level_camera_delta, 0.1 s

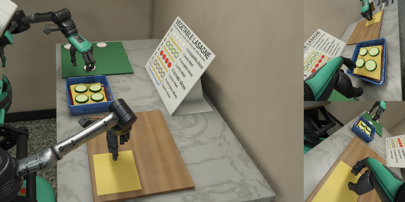R -76 712 717, 4 99 -17, -22 17 96, 27, tips 15 25 125, 24 68 125, 6 68 125, -10 41 66, -21 39 60. L -263 665 1184, 1 100 -1, -86 1 51, 63, tips 15 -8 124, 24 -86 126, 6 -85 125, -10 -40 66, -22 -39 59. Base. Camera 771, 4 57 82, 100 -6 0

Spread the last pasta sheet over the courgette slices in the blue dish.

R499502500500500500499t500500500i500500500m500500500r500500500l500500500 L495500550501499501501t500500500i500500500m500500500r500500500l500500500 B500500500
